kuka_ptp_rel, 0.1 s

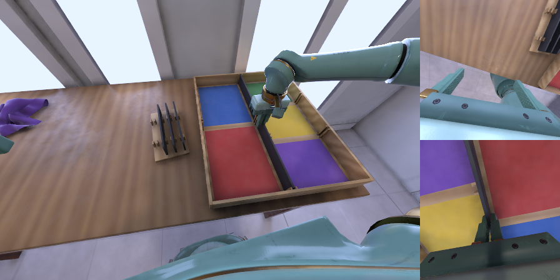R joints 118 56 -118 107 -112 86 -149, 500 -294 38, -2 0 -100, 11 99 0, 6. L joints 15 133 17 124 163 -93 64, 380 313 277, 0 0 -100, 0 -100 0, 110. Torso joints 207. Base. Head -14 55. Camera 196 -17 448, 56 -14 -82, -24 -97 0

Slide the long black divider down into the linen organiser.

R: PTP_REL {A1 0.03, A2 0.05, A3 0.00, A4 0.10, A5 -0.04, A6 0.02, A7 0.05}
R: GRIP(20.5)
L: PTP_REL {A1 0.12, A2 -0.03, A3 -0.04, A4 0.07, A5 0.01, A6 -0.03, A7 0.03}
